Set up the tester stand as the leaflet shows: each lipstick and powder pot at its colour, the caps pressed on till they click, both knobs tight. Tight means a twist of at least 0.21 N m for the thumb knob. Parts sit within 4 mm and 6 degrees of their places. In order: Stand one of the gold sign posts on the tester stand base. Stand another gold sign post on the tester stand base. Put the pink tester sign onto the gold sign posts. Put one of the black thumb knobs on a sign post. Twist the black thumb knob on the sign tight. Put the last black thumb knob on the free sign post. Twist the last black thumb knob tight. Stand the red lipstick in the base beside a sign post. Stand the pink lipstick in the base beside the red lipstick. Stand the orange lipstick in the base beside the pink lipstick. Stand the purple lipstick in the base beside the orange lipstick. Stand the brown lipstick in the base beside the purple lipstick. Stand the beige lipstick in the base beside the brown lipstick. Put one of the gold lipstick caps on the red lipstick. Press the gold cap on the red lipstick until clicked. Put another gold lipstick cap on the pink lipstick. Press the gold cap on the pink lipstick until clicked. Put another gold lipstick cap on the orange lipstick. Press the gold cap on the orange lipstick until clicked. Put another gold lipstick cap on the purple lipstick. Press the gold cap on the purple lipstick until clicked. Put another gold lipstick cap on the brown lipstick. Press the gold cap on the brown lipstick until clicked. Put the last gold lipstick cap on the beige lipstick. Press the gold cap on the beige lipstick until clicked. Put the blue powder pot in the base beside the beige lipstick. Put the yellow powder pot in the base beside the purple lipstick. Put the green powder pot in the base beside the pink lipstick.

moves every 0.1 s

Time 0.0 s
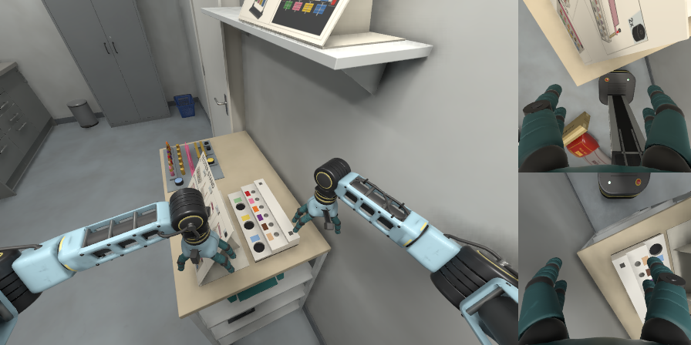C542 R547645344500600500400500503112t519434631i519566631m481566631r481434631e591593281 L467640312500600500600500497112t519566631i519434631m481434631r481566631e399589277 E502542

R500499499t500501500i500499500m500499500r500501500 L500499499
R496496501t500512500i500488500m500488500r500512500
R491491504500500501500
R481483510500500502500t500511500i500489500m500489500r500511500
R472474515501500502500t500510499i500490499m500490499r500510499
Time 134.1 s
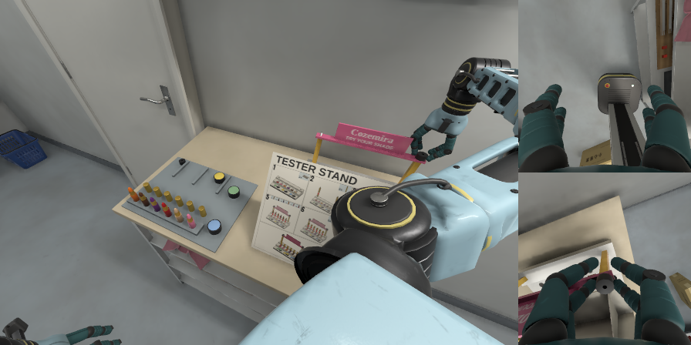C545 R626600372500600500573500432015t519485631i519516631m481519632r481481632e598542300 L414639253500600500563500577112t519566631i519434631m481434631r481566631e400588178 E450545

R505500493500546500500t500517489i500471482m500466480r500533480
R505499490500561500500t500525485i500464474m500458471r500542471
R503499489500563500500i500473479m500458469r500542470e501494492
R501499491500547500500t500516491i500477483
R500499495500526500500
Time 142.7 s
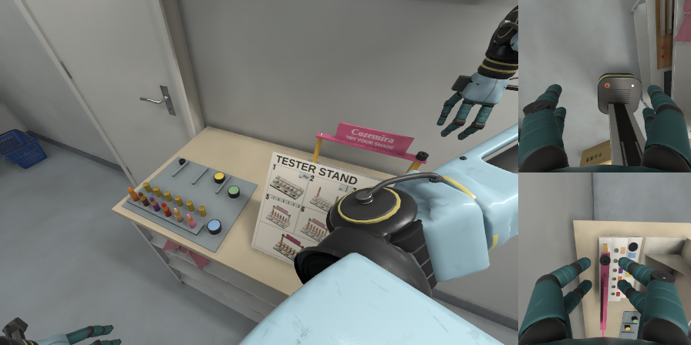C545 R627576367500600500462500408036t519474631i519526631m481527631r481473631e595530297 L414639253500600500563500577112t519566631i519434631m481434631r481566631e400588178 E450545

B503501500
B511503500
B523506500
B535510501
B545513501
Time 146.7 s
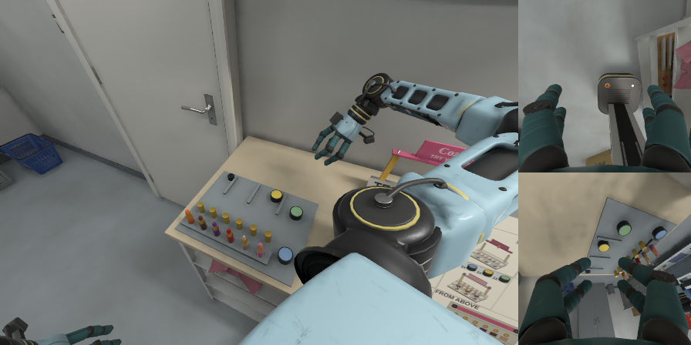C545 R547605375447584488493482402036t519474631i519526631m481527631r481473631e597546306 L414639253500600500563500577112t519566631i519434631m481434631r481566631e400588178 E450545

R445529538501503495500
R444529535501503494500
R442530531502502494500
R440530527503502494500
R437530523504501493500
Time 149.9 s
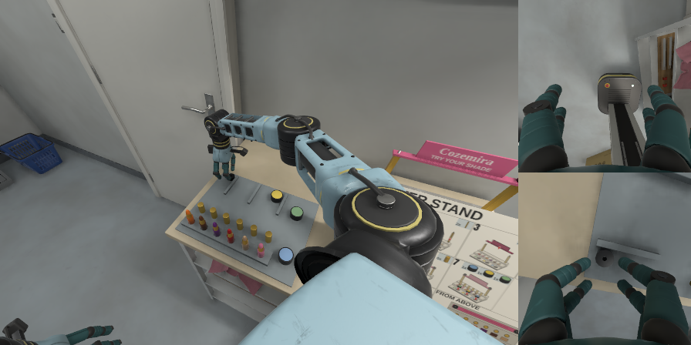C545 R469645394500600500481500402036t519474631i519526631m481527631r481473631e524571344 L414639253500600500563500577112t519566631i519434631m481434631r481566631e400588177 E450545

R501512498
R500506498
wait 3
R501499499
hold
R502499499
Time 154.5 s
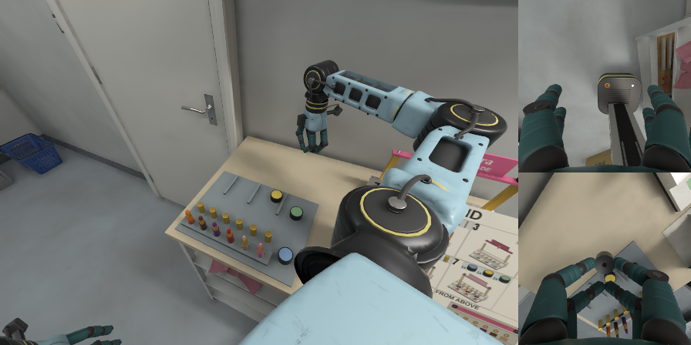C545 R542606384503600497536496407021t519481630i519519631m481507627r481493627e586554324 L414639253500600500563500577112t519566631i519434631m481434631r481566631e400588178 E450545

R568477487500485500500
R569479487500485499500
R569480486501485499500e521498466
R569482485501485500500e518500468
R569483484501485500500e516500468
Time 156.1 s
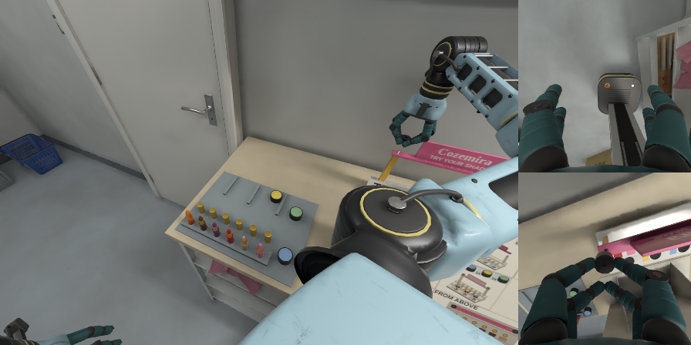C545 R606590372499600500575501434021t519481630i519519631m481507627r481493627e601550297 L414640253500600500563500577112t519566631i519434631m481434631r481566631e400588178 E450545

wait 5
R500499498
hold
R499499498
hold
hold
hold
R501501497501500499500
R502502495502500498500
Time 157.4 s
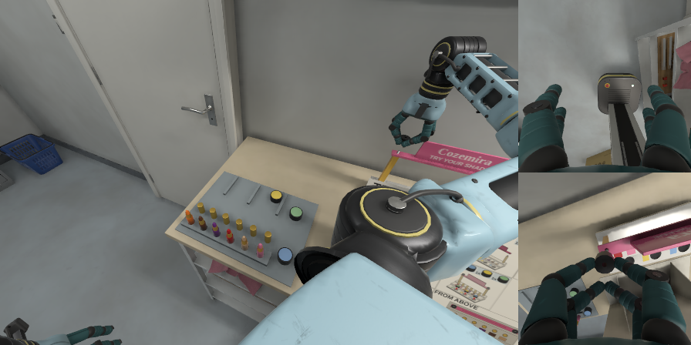C545 R605590372500600500575500434021t519481630i519519631m481507627r481493627e601550297 L414640253500600500563500577112t519566631i519434631m481434631r481566631e400588178 E450545

R502502495
R501502496
R500505498
R500510499
R500513499
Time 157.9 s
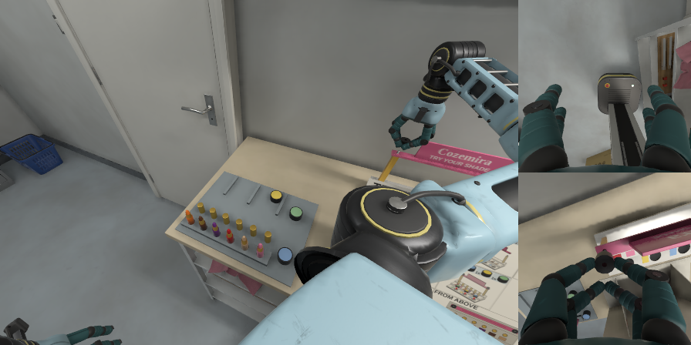C545 R606592372501600502575500434021t519481630i519519631m481507627r481493627e601550295 L414640253500600500563500577112t519566631i519434631m481434631r481566631e400588178 E450545

R500514499
R500514499
R500514498
R500512498
R501510498
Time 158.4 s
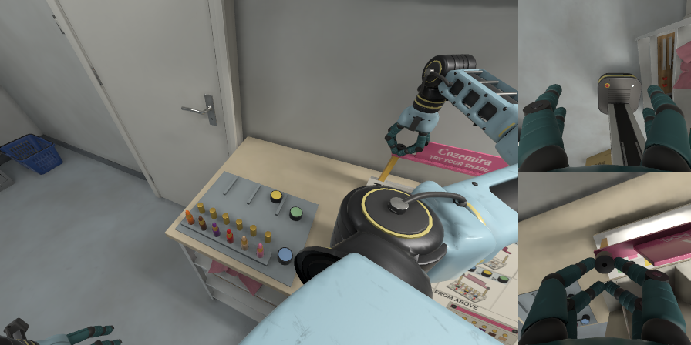C545 R606599372501600502575500434021t519481630i519519631m481507627r481493627e602551294 L414640253500600500563500577112t519566631i519434631m481434631r481566631e400588178 E450545

hold
hold
hold
R497500502499523501500e498502506
R495500505499547502500
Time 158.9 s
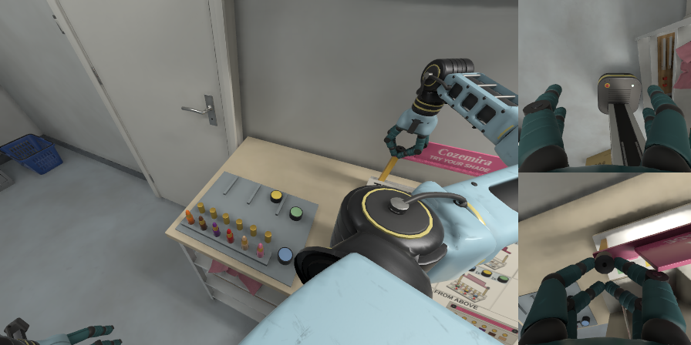C545 R606600372501600502572500431021t519481630i519519631m481507627r481493627e602551295 L414639253500600500563500577112t519566631i519434631m481434631r481566631e400588178 E450545

R495500509499566502500e496500513
R496500510499572502500e496499514
R498501511500574501500e496499513
R500501511500574501500e496499512
R503501510500575500500e496499512
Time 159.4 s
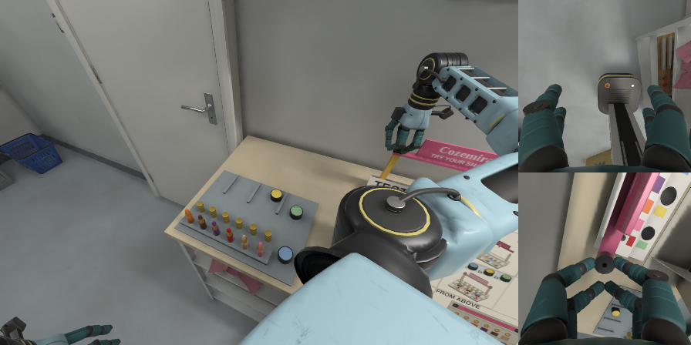C545 R605598376500600500483500401021t519481630i519519631m481507627r481493627e600550300 L414638253500600500563500577112t519566631i519434631m481434631r481566631e400588178 E450545

R505500509500575500500e496499511
R508501508500575500500e497501510
R509501507500574500500
R511501504500574501500
R511501502500571500500
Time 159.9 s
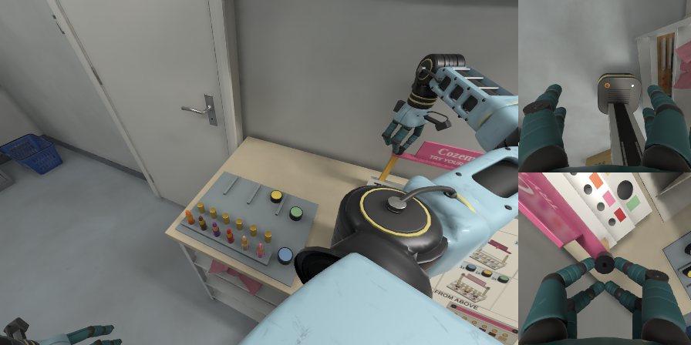C545 R608600380500600500406500466021t519481630i519519631m481507627r481493627e599551304 L414640253500600500563500577112t519566631i519434631m481434631r481566631e400588178 E450545

R508500500501551500500
R504500500501529500500
hold
hold
hold
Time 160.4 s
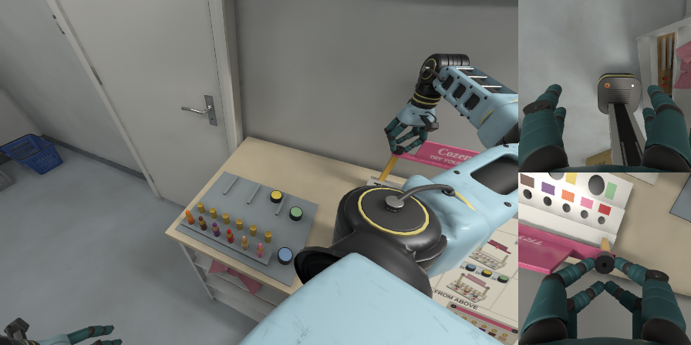C545 R610600380500600500401500510021t519481630i519519631m481507627r481493627e598550304 L414640253500600500563500577112t519566631i519434631m481434631r481566631e400588178 E450545

R500500499500500500500
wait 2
R500500499500497500500t500504499i500493498
R499500499500491500500t500501500i500501500m500499500r500499500e500505502
R495500499500472500500t500498500i500502500m500502500r500498500
R492500498500452500500t500496500i500504500m500505500r500495500
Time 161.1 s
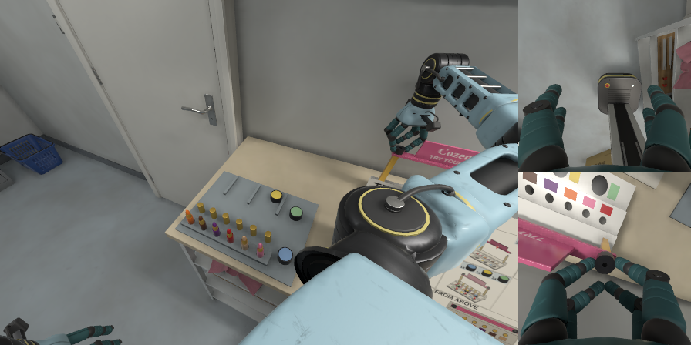C545 R609600380500600500400500500024t519481631i519520631m481507627r481492627e598550304 L414639253500600500563500577112t519566631i519434631m481434631r481566631e400588178 E450545

R490499496500437500500t500492500i500507500m500513502r500489502
R490498494500431500500t500493500m500514503r500487503e502500494
R491498491500429500500t500497500i500503500m500513503r500488503e503502492
R492499490500429500500m500509502r500491502e503503491
R494500489500429500500e504504489
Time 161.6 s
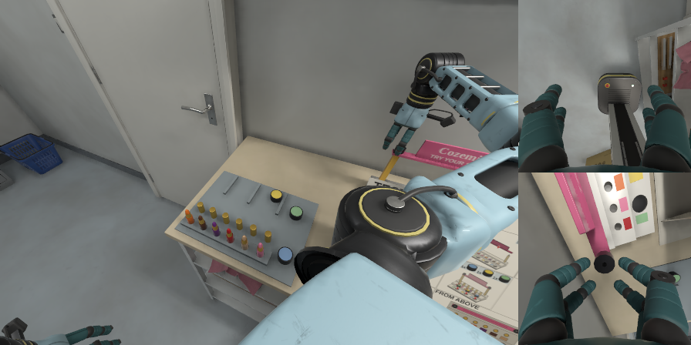C545 R606599378500600500441500419036t519474631i519526631m481523630r481478630e599550302 L414639253500600500563500577112t519566631i519434631m481434631r481566631e400588178 E450545

R496500488500429500500r500496501e504502489
R499499487500428500500e504501489
R501499487500428501500e504503488
R503498487500428501500m500501500e503502490
R505499489500432501500e503503491
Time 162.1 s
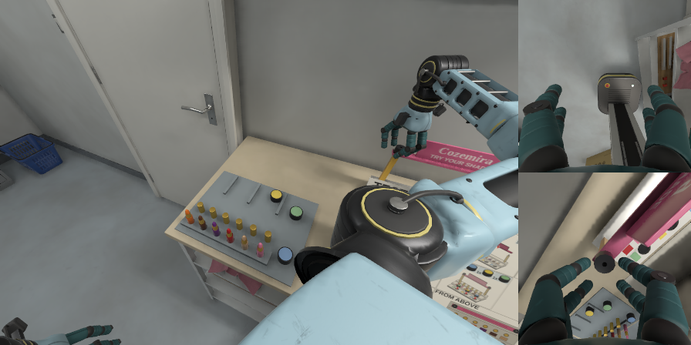C545 R605599373500600500538500408036t519474631i519526631m481525631r481474631e601552297 L414639253500600500563500577112t519566631i519434631m481434631r481566631e400588178 E450545

R505500492500451500500
hold
hold
R500499498500498500500
hold
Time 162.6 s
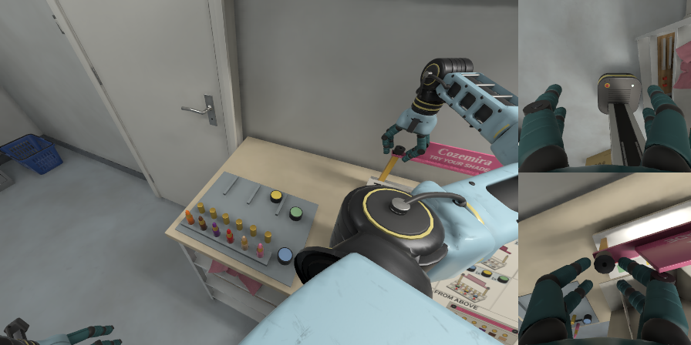C545 R606600372500600500573500432036t519474631i519526631m481526631r481474631e601552296 L414640253500600500563500577112t519566631i519434631m481434631r481566631e400588178 E450545

hold
Rt500510500i500490500m500490500r500505500
R499499499
R499499499500503500500t500504500i500495500m500496500
R498499500500509500500i500501500m500496500r500505500
R497499502500527500500r500505500
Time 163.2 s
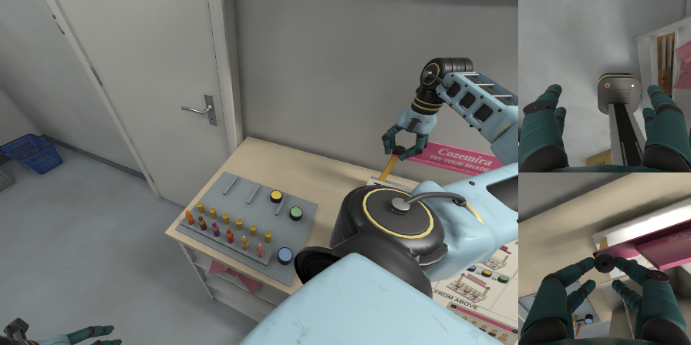C545 R606600372500600500571500430025t519480631i519521631m481519631r481479631e601552296 L414640253500600500563500577112t519566631i519434631m481434631r481566631e400588178 E450545

R495499505500547500500
R495499508500563500500t500512496i500481493m500484494r500516494e497499509
R497499510500569500500t500524489i500464481m500468482r500531482e496499511
R499499510500571500500t500531483i500455470m500461471r500539471e496500513
R502499510500571499500t500527486i500460475m500474481r500526481e496501510
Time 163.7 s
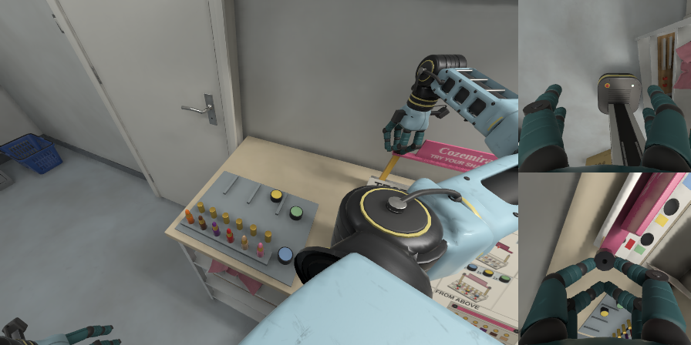C545 R604599375500600500499500400018t518483630i519517630m481504626r481494626e600551299 L414639253500600500563500577112t519566631i519434631m481434631r481566631e400588178 E450545

R504499509500571499500t500525488i500463478m500477484r500523485
R506499508501571499500t500523489i500465480m500479486r500521487
R509499506501572500500t500522490i500466481m500480487r500520488
R510499505501572500500t501521491i500467483m500481489r500519489e497499507
R511499503501572500500i500468483m500482489r500518489e498502507
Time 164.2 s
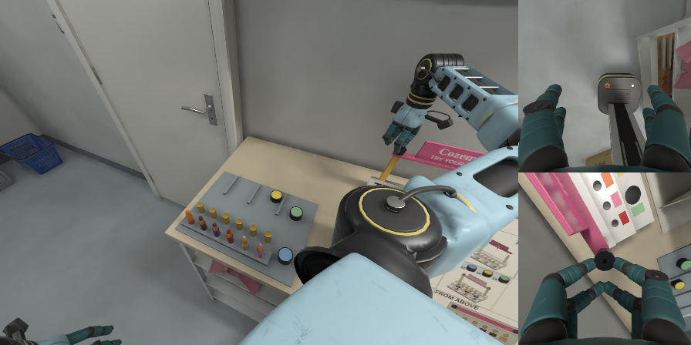C545 R607600379500600500414500448018t518483629i519517630m481504626r481494626e599550303 L414639253500600500563500577112t519566631i519434631m481434631r481566631e400588178 E450545

R511499501500568500500i500469484m500483490r500518490
R508499499500548500500t500520492r500517490
R504499499500527500500t500519492i500470485m500484491r500516491
Rt500519493i500471486m500485492r500515492
Rt500518493i500472487m500486492
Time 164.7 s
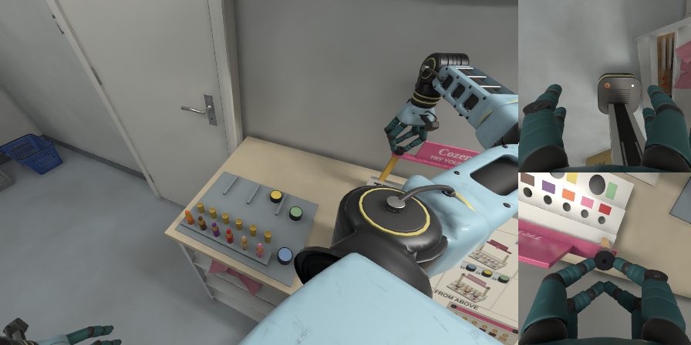C545 R609600380500600500400500509018t519483630i519517630m481505626r481494626e598551304 L413639253500600500563500577112t519566631i519434631m481434631r481566631e400588178 E450545

Ri500473487r500514492
R500499498t500517493m500487492r500513493
R499499498500498500500t500509497i500486495m500493497r500507497
R499498498500495499500t501500500i500500499m500499500r500501500
R496498498500482499500t500498500i500502500m500502500r500498500
R493498497500462500500t500496500i500504500m500504500r500496500
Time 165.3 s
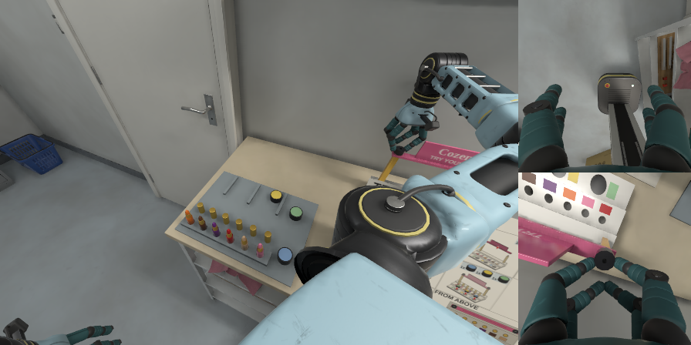C545 R609600380501600500400501504022t519481630i519519631m481506627r481492627e598550304 L414639253500600500563500577112t519566631i519434631m481434631r481566631e400588178 E450545

R491498496500444500500t500493500i500507500m500513501r500489501e501501497
R490499494500433500500t500492501i500508500m500515503r500486503e502502495
R491499492500430500500t500496500i500505500m500515503r500487503e503504494
R492499491500429500500t500499500i500502500m500510502r500490502e503502492
R493499489500429500500t500501500m500506501r500494501e504502491
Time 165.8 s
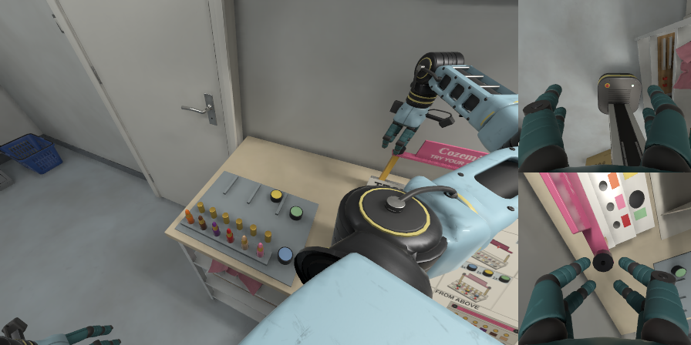C545 R605599378501600500434501425037t519474631i519527631m481522630r481478630e599550302 L414639253500600500563500577112t519566631i519434631m481434631r481566631e400588178 E450545

R495500488500428500500m500504501r500496501e504502490
R498499487499428500500e504503488
R500500487499428500500
R503499487499429500500
R505499488500429500500e503500490
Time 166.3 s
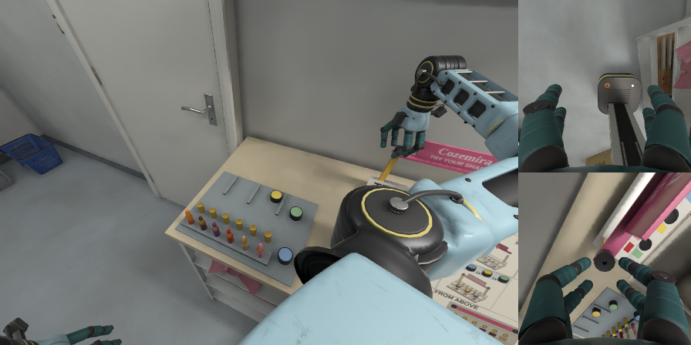C545 R604600374501600500530500405036t519474631i519527631m481526631r481474631e601551298 L414639253500600500563500577112t519566631i519434631m481434631r481566631e400588178 E450545

R505499490500441500500e502501492
R504499493500462500500e501502495
Re501502499
hold
hold
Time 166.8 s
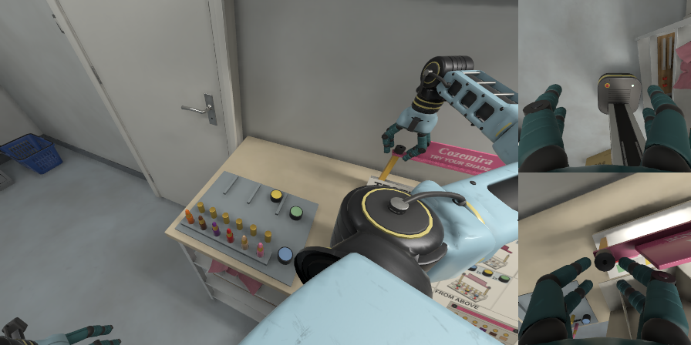C545 R606600372501600500574499433036t519474631i519527631m481526631r481474631e601552295 L414639253500600500563500577112t519566631i519434631m481434631r481566631e400588178 E450545

hold
hold
R500499500500500501500t500505500i500495500m500495500r500505500
Rt500510500i500489500
R500499501500503501500t500504500
